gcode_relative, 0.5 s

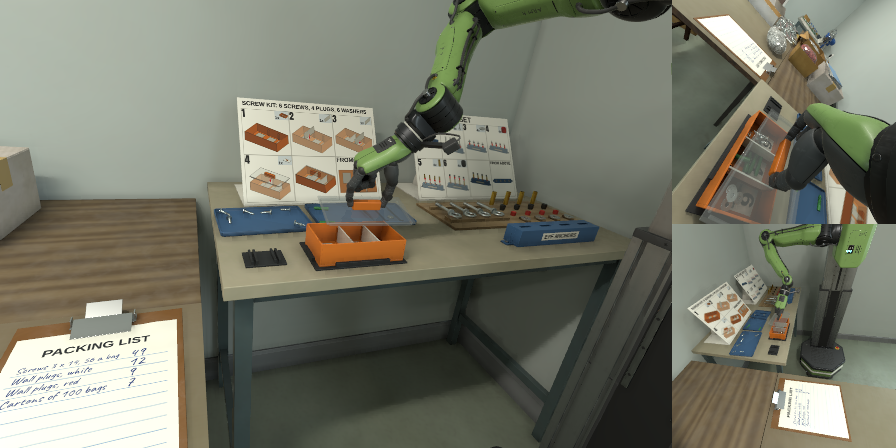R 333 -400 920, -2 -22 -98, 99 -10 0, 35, tips 14 12 124, 13 80 125, 6 45 63, -10 43 56. Base. Camera 661 248 1156, -35 -86 -37, -94 34 11

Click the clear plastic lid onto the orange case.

G91 G1 X9.7 Y-1.1 Z-6.7 A2.8 B-0.4 C3.5 S20.1
